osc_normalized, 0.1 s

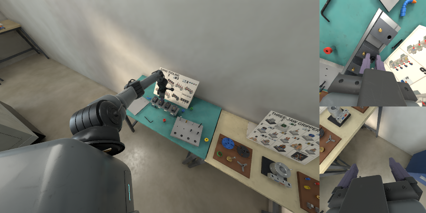R 531 -294 1105, 61 -11 -79, -4 -99 11, 94. L 357 692 981, 0 0 -100, 36 93 0, 18. Base. Head 76 56. Camera 177 69 1801, 14 55 -83, 97 -24 0

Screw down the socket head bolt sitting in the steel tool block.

[0.000, 0.000, 0.000, 0.000, 0.000, 0.000, -1.00, 0.002, -0.001, -0.002, 0.000, 0.000, 0.108, 0.62, 0.000, 0.000, 0.000, 0.000, 0.000]
